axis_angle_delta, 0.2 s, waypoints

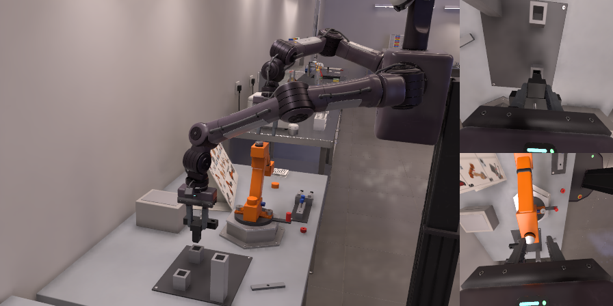R 491 83 1171, -2 27 -96, -100 -9 0, 42. L 606 386 931, 1 -5 -100, 100 9 0, 35. Base. Camera 98 1473 1525, 34 -90 -29, -93 -36 4

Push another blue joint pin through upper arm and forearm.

right position: -2.9 -3.5 0.1; rotation: 0.98 0.22 0.00 2.0; gripper: 3.8
left position: 0.0 -0.1 0.1; gripper: 0.0
base: 0.0 0.0 0.0
